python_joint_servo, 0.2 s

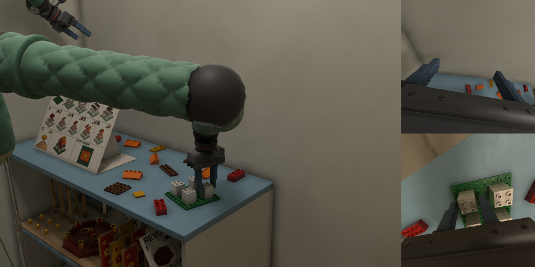R joints 84 72 -110 118 -105 68 -28, 602 -423 43, 0 0 -100, -98 21 0, 42. L joints 152 -14 146 130 114 52 66, 705 379 440, 75 -18 -64, -8 -98 18, 110. Torso joints 693. Base. Camera -312 -1281 643, 68 66 -32, 69 -72 -1
right.servo_j([1.471, 1.258, -1.925, 2.064, -1.830, 1.189, -0.496])
right.gripper.move(0.042)
left.servo_j([2.650, -0.246, 2.553, 2.264, 1.986, 0.906, 1.161])
left.gripper.move(0.110)
torso.move(0.693)
base.move(0.000, 0.000, 0.000)

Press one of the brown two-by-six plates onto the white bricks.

right.servo_j([1.475, 1.260, -1.922, 2.066, -1.825, 1.195, -0.497])
